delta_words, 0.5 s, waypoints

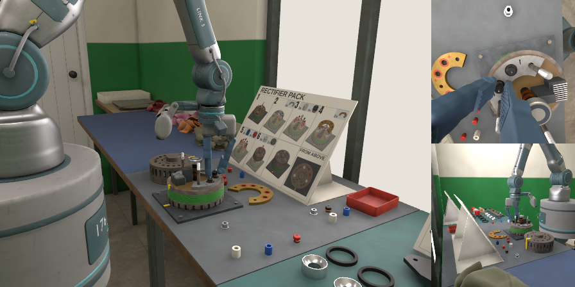R -10 313 839, 0 100 0, -100 0 -1, 13. Camera 399, 0 27 96, 100 0 0

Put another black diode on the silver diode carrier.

R right 1 down 5 cw 1 close 4
